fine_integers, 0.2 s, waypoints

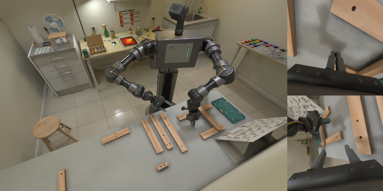R 452 -113 128, 14 80 -58, 24 -59 -77, 60. L 577 78 47, 28 13 -95, -54 84 -4, 6. Base. Camera 1104 -330 975, -69 2 -73, 6 100 -2
45179,-11333,12751,-21922,-1918,-2995,6030,57738,7824,4733,-8118,27086,665,609,0,0,0

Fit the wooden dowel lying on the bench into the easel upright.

45196,-11289,12737,-21933,-1918,-2996,6030,56276,7285,5160,-10326,28110,-1142,0,1,0,0
